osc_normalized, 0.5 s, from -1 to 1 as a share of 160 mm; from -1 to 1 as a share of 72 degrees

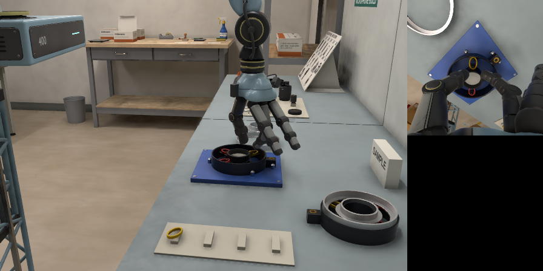R 607 127 79, 0 0 -100, 59 -81 0, 26, tips 0 -25 176, 30 124 157, 0 23 178, -30 125 157. Base. Camera 489 -826 413, 0 95 -32, 100 0 -1

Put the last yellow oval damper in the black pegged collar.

[-0.302, -0.597, 0.077, 0.000, 0.001, 0.060, 0.64, 0.000, 0.000, 0.000, 0.000, 0.000, 0.000, 0.000, 0.000, 0.000, 0.000, 0.000, 0.000, 0.000, 0.000, 0.000]
